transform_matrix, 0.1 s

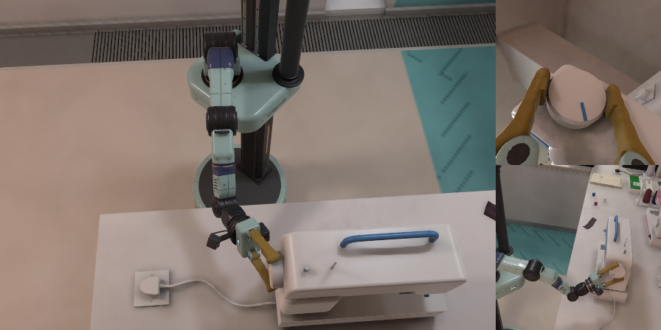R 412 468 236, 30 87 39, 30 31 -90, 75. Camera 620 578 1164, -35 -30 -89, -66 75 0
matrix: 0.908 0.297 0.296 0.412 -0.384 0.307 0.871 0.468 0.168 -0.904 0.393 0.236; gripper: 0.075

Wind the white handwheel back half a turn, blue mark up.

matrix: 0.923 0.196 0.331 0.412 -0.369 0.207 0.906 0.468 0.109 -0.959 0.263 0.235; gripper: 0.065
